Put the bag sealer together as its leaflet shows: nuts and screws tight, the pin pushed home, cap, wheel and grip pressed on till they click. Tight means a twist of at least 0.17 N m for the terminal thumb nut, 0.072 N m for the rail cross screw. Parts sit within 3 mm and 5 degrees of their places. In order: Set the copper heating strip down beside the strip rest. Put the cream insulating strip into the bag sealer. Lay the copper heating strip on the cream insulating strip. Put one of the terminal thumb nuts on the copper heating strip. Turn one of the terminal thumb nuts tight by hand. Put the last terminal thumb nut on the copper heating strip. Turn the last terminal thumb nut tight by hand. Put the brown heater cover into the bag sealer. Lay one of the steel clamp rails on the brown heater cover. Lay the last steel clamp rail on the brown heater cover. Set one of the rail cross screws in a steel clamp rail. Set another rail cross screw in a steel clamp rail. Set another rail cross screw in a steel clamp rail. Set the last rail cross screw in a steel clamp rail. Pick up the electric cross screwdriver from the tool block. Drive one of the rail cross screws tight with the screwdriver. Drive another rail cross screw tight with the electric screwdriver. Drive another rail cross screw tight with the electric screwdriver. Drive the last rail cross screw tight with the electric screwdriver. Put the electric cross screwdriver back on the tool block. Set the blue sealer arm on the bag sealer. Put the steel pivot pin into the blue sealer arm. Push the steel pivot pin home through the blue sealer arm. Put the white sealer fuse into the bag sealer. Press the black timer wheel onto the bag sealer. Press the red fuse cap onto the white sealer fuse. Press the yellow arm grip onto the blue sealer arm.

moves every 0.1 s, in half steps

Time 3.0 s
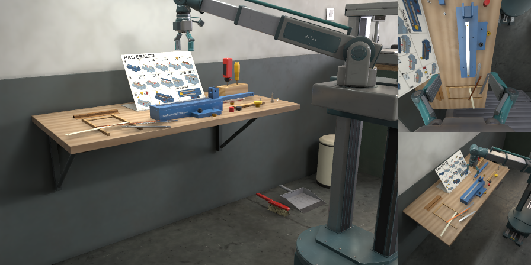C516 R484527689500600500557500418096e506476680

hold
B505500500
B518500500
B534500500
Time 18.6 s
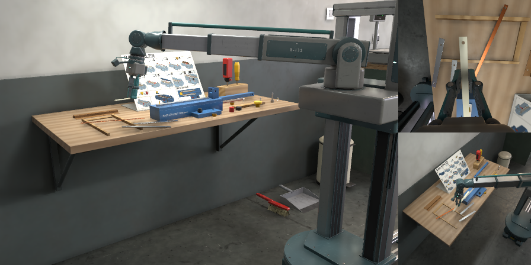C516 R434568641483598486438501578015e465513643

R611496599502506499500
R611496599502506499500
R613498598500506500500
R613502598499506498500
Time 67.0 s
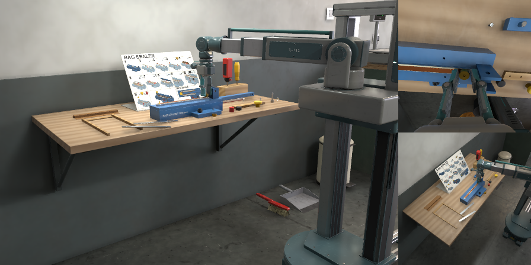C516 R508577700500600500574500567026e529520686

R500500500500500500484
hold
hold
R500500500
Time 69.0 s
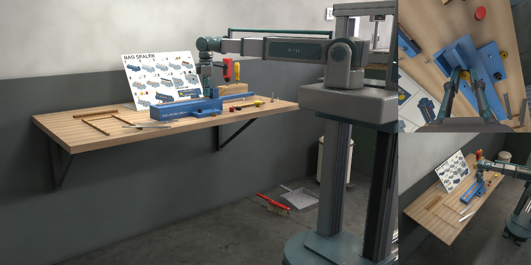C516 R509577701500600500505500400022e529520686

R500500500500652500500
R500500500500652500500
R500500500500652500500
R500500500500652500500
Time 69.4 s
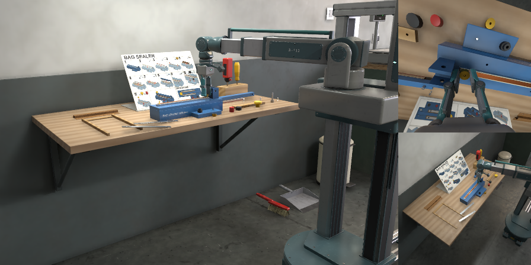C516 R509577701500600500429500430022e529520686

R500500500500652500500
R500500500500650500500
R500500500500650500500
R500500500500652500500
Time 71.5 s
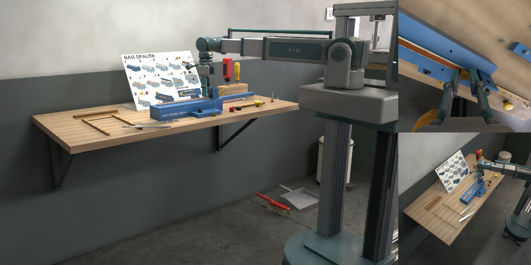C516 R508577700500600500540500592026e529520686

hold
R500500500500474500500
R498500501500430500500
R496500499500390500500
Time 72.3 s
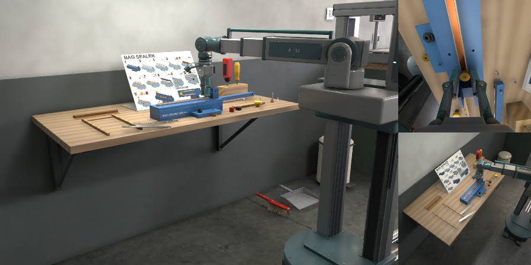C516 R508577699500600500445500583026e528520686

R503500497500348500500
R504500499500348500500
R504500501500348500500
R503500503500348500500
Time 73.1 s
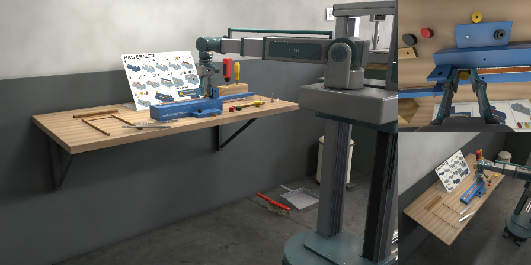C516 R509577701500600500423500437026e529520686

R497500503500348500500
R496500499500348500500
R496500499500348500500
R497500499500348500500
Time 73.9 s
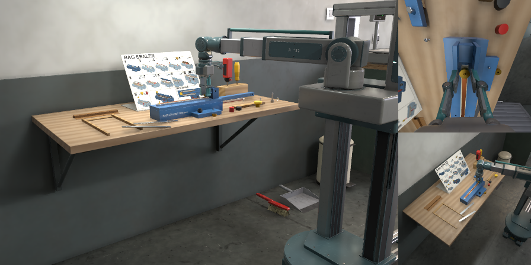C516 R507577701500600500571500430026e529520686

R504500499500348500500
R504500501500350500500
R503500503500350500500
R503500503500348500500
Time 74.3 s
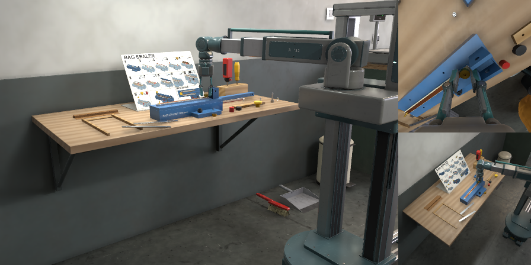C516 R508577700500600500600500505026e529520686

R501500504500348500500
R501500504500372500500
R501500504500418500500
hold
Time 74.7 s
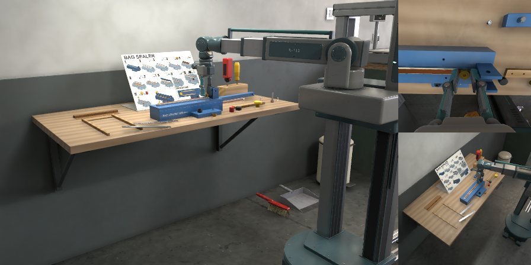C516 R508577700500600500577500564026e529520686

hold
hold
hold
R500500500500500500484
hold
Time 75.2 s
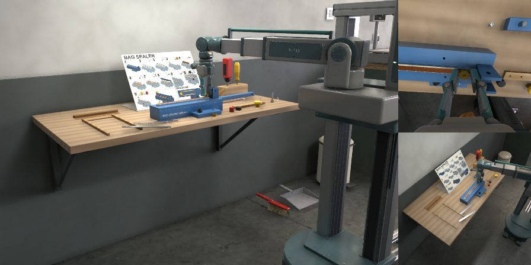C516 R508577700500600500575500567026e529520686

hold
hold
R500500500
hold
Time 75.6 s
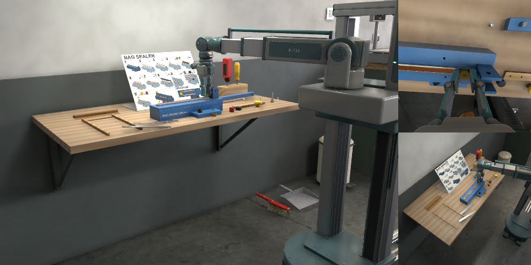C516 R508577700500600500575500567021e529520686

R500500500500508500500
R500500500500546500500
R498500501500590500500
R499500503500626500500
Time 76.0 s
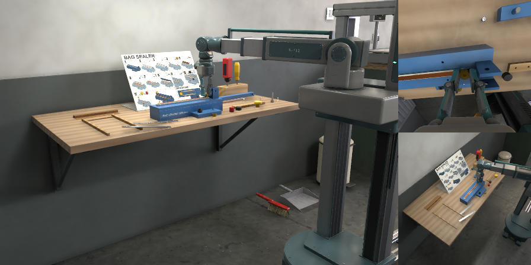C516 R508577700500600500590500543021e529520686

R499500503500642500500
R499500503500650500500
R499500503500652500500
R498500501502652499500
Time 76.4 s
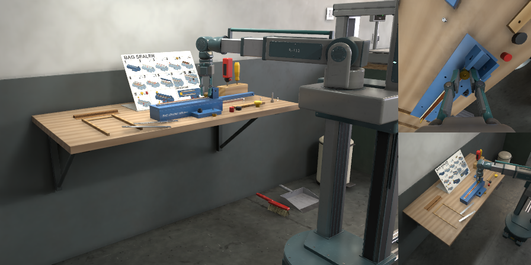C516 R508577701500600500593500464021e529520686

R498500501502652499500
R500500500500652500500
R500500500500652500500
R500500500500652500500
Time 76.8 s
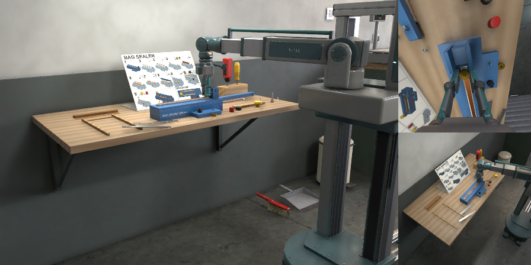C516 R508577701500600500535500406021e529520686

R500500500500652500500
R500500500500652500500
R500500500500652500500
R500500500500652500500
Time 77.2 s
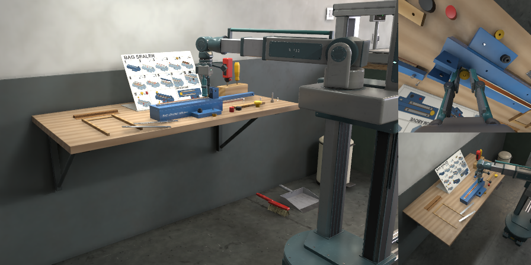C516 R509577701500600500454500411021e529520686

R500500500500652500500
R500500500500652500500
R500500500500652500500
R500500500500652500500
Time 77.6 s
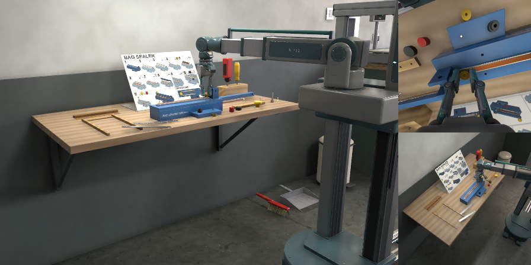C516 R509577701500600500407500464021e529520686

R500500500500652500500
R500500500500654500500
R500500500500654500500
R500500500500654500500
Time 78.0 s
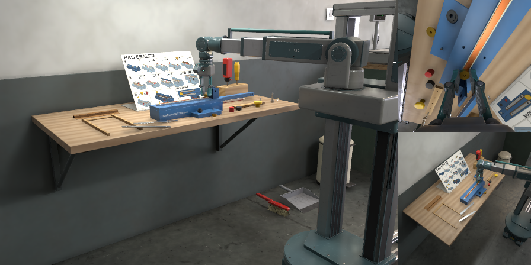C516 R510577700500600500416500554021e529520686

R500500500500654500500
R500500500500654500500
R500500500500654500500
R501500502500654500500
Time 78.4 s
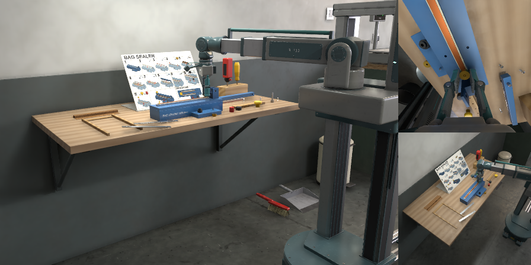C516 R509577700500600500483500599021e529520686

R501500502500646500500
R501500502500608500500
R499500503500564500500
hold
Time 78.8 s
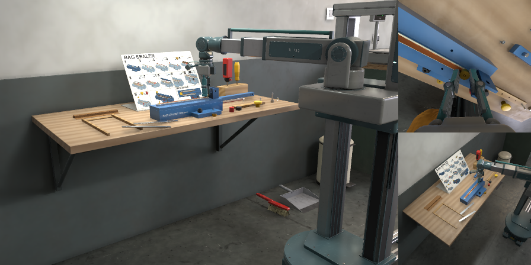C516 R509577700500600499538501592022e529520686

hold
R501500502
hold
R501500502500500500514
R501500502500498500505
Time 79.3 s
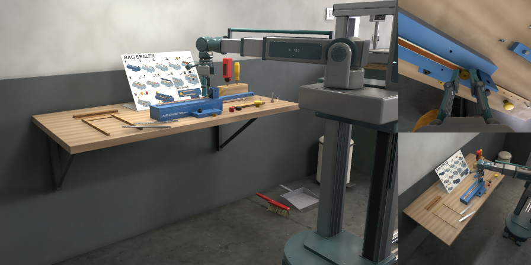C516 R508577700500600499541501591021e529520686

hold
hold
hold
hold
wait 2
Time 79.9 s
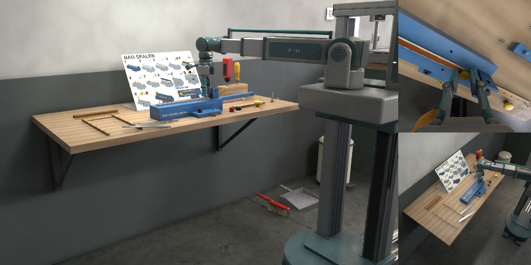C516 R508577700500600499540501592026e529520686

R499500503500460500500
R499502503500418500500
R496502501500386500500
R497502497500372500500
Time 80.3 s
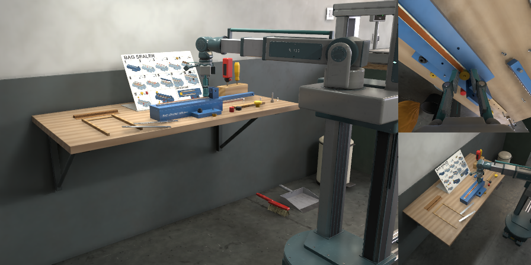C516 R509577700500600499500501600026e529521686

R497500497500368500500
R499500496500368500500
R501498496500368500500
R501500497500368500500
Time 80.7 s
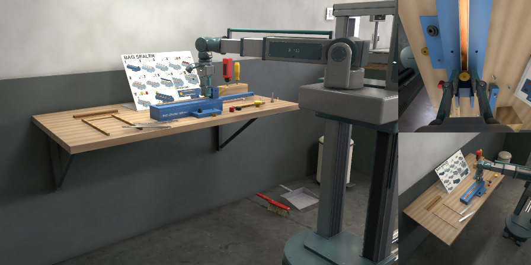C516 R509577700500600500433501574026e528521686

R502500499500368500500
R503500501500374500500
R503500501500408500500
R503500501500446500500
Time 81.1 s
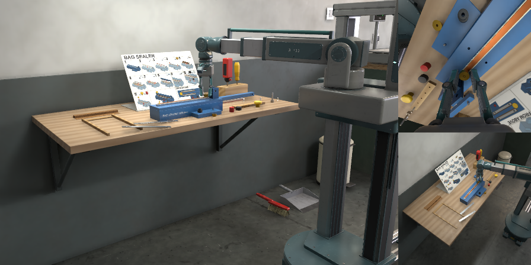C516 R509577700500600500402500521026e529521686

hold
R500500500500492500483
hold
hold
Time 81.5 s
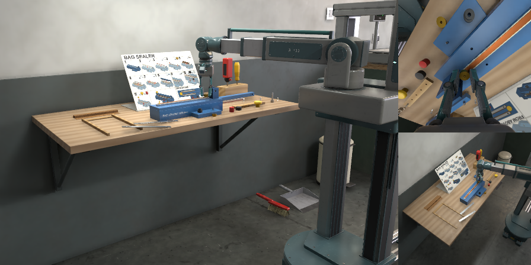C516 R510577700501600500401501515022e529521686

hold
hold
hold
R500500500500508500500
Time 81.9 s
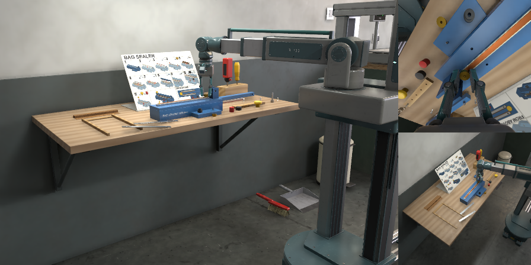C516 R510577700501600500401501515022e529521686

R498500501500542500500
R498500501500582500500
R498500501500612500500
R500500500500626500500
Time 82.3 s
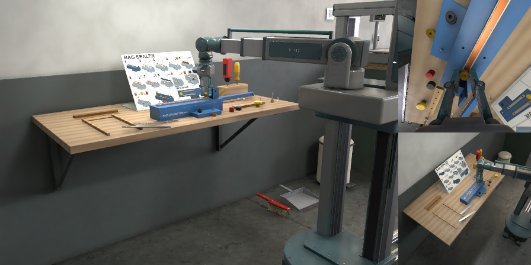C516 R509577700501600500416501554021e529521686

R500500500501630502500
R499500498500634500500
R499500498500636500500
R499500498500636500500
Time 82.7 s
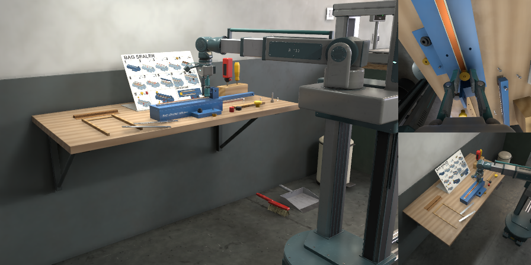C516 R509577700500600499473500596021e529521686

R501500497500634500500
R502500499500626500500
R503500497500594500500
hold
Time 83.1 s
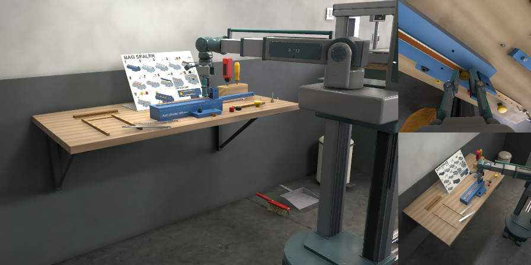C516 R508577700500600500535500594022e529521686

hold
hold
hold
hold
R501500497498500501514
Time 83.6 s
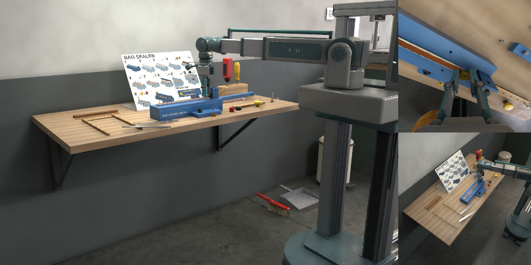C516 R508577700500600500540500592021e529521686

R501500496498500501505
hold
hold
R500500500
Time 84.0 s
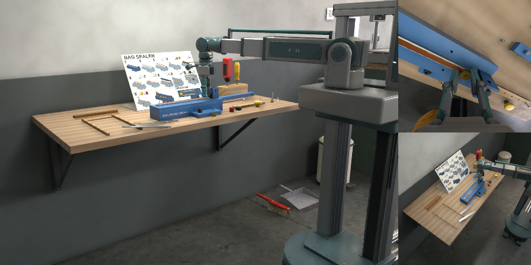C516 R508577699499600500540501591026e529521686

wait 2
R501462502
R501432502500492500500
R501430502500456500500
R501456502500412500500
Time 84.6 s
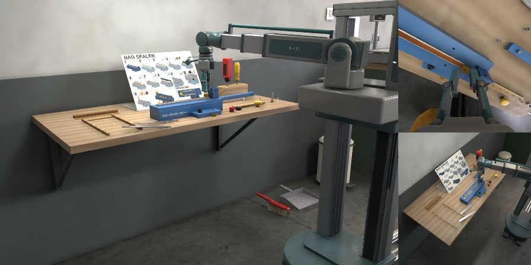C516 R508570700499600500535501594026e529514686

R500482500500378500500
R500494500500362500500
R500498500500358500500
R500498500500356500500
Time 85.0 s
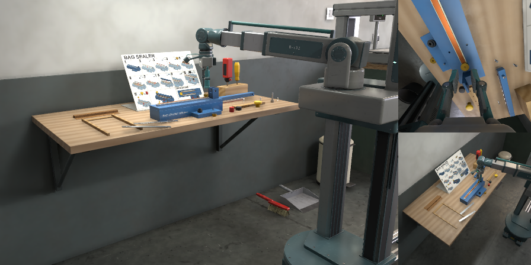C516 R509567700500600499466501594026e529512686

R500500500500354500500
R500500500500354500500
R499500498500354500500
R499498496500360500509
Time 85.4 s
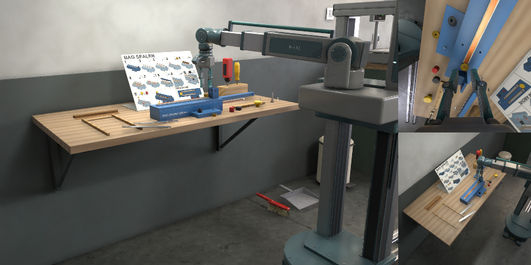C516 R509567700500600499409501541026e529512686

R503484484500388500500
R510472467500422500500
R518482449500446500500
R522506435500456500500
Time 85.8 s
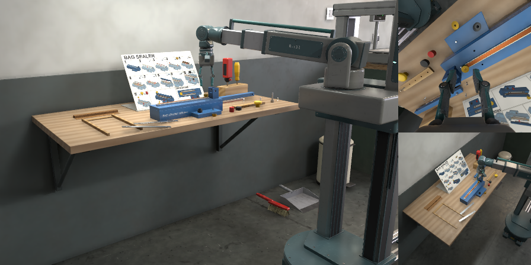C516 R510565696501600500401500490035e530510682

R524532430500458500500
R525548427500456500500
R525558426500456500500
R525568427500456500500
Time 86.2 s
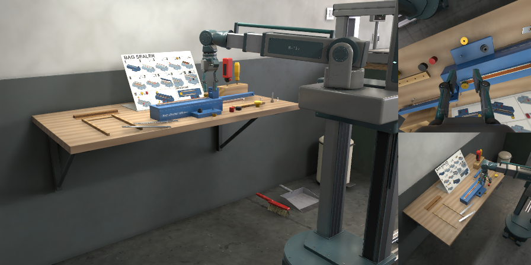C516 R514571685501600500406501466035e535515672

R524580428500458500500
R521588433500462500500
R518580447498470501500
R513564466498480501500
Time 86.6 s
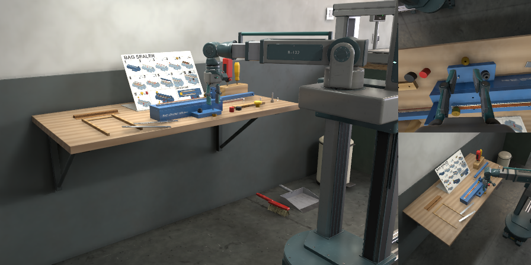C516 R518584675501600500415501447035e539526662

R509544484
R504528494
hold
hold
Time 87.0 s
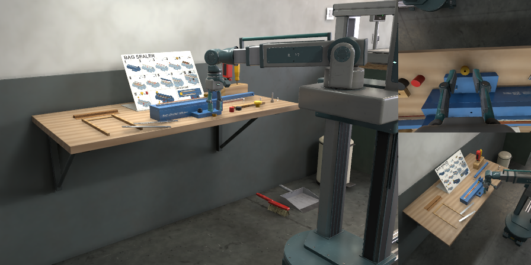C516 R519590673501600500418500443035e540531661

hold
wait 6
R500508500
R500514500
R499522498
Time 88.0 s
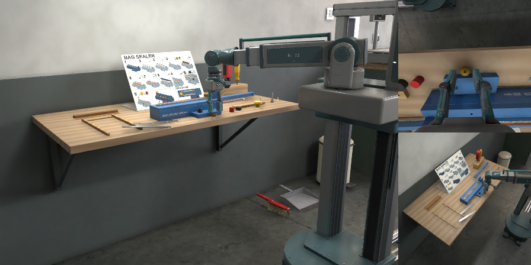C516 R519591673500600500418500443035e540532661

R499526498
R499522498
R499516498
hold
